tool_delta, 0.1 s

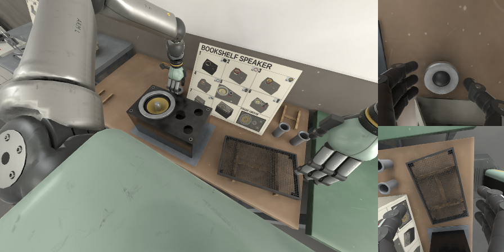R 325 345 126, 0 100 0, -51 0 -86, 111, tips 0 -65 145, 23 64 147, 0 64 147, -23 63 147. L -58 543 582, 0 100 0, 48 0 88, 72, tips 0 45 145, 23 -44 147, 0 -44 146, -23 -44 147. Base. Camera 588, 0 85 52, 100 0 0

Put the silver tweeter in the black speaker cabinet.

R500500500500500500499t500500500i500500500m500500500r500501500 L501500505500500500501t500501500i500499500m500500500r500499500 B500500500
